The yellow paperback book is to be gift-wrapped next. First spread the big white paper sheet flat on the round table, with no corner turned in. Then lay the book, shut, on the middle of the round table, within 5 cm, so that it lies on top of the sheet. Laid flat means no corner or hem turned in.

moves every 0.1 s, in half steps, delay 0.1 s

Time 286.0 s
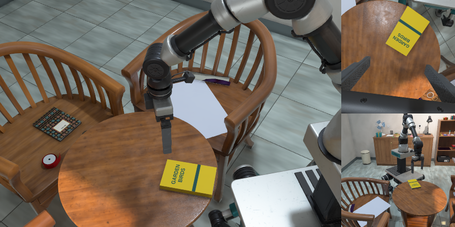C546 R486719438500600500519500402128e556595427

hold
R506512499500504500500
R519534497500510500500
R533562494500520500500
R544588493500528500500
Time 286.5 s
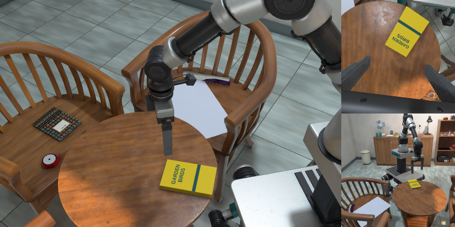C546 R487722438500600500516500401128e555596427

R553606492500534500500
R556614491500536500500
R559614491500536500500
R558610490500536500500
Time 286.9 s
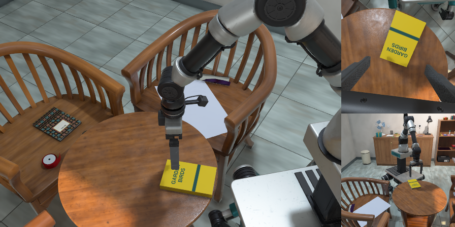C546 R497741436501600500495500400128e550601426

R552596491500532500500
R541578492500526500500
R528552497
R515528499500508500500
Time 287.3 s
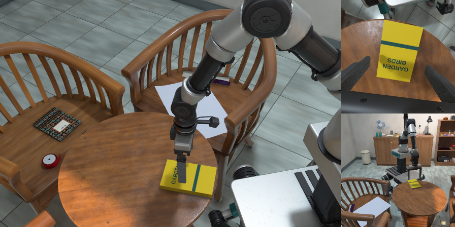C546 R504755435501600500479500402128e544606426

hold
hold
hold
R502524499
R502546499
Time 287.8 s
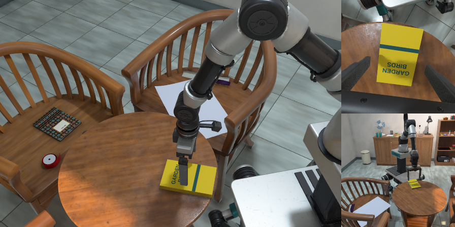C546 R505756435501600500478500403128e544607426

R502570499
R500576500
R500574500
R500562500
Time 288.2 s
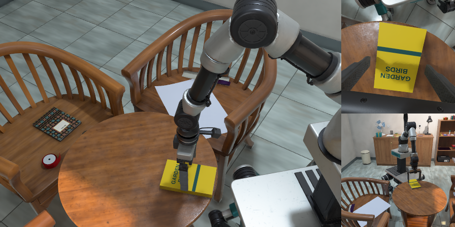C546 R505767434501600499478500402128e537616427

R500542500501500502500
hold
hold
R500502500500500500460
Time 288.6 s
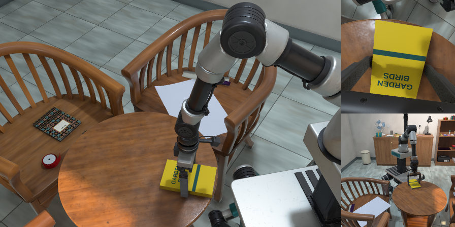C546 R505774434500600500478500402128e535620428

R500500500500500500460
R500500500500500500460
R500500500500500500490
R500496500500500500490
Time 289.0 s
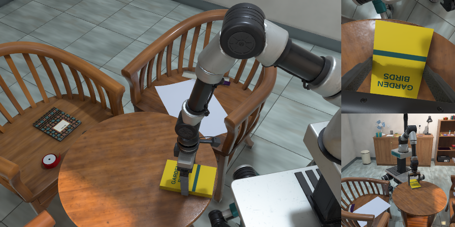C546 R505774434500600500478500402112e535620427

R500482500500500500490
R500464500
R500448500
R500440500
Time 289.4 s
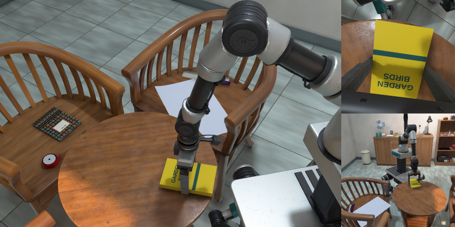C546 R505771434500600500478500402112e536619427

R500454500
hold
R500490500
hold
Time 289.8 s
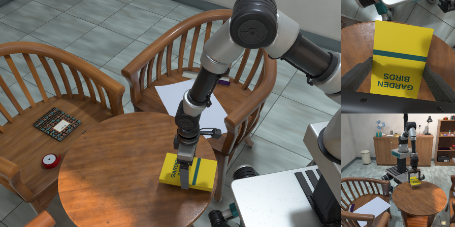C546 R505764435500600500478500402112e540612426

hold
hold
R492498523500502500500
R483498550500506500500
R473500582500510500500
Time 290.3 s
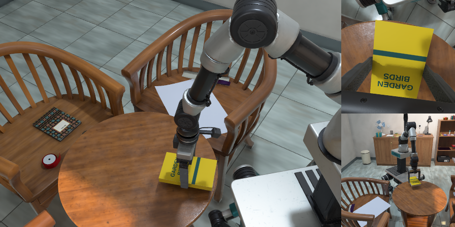C546 R504764437500600500477500403112e540613428

R466500606500512500500
R460500621501512502500
R457498629501514502500
R456498630501514502500
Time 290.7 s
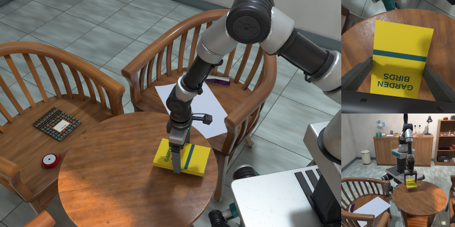C546 R498764455500600500470500405112e540617439

R457500629500514500500
R456500630500514500500
R457500632501514502500
R457500632501514502500
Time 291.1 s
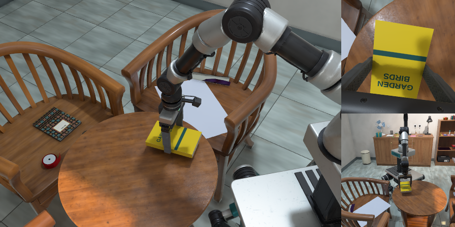C546 R492764474501600499464500407112e540623447

R461502627501514502500
R465514609
R472524585
R482522552
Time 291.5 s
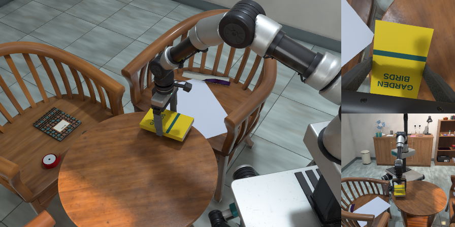C546 R485766495500600499457499410112e540637458

hold
hold
hold
hold
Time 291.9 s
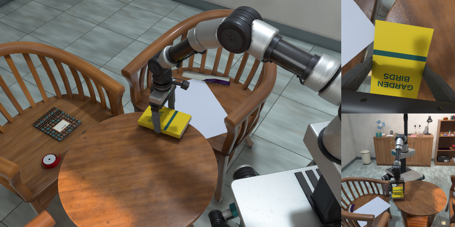C546 R484768498500600500457500410112e539640460

R500512500
R500524500
R500534500
R498532501500500500516
R500522500
